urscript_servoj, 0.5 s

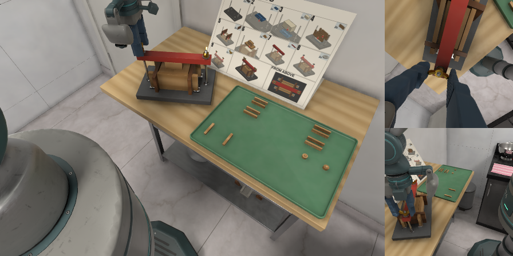R joints -17 46 103 0 31 -89, 553 163 966, 0 0 -100, -96 -28 0, 42. Torso joints 334. Camera 47 -293 1412, 53 29 -80, 43 -90 -5
servoj([-0.3031, 0.7942, 1.8020, -0.0036, 0.5468, -1.5497])
rq_move(137)
set_torso([0.334])

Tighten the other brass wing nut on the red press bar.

servoj([-0.3137, 0.7954, 1.7961, -0.0053, 0.5520, -1.2734])
rq_move(154)
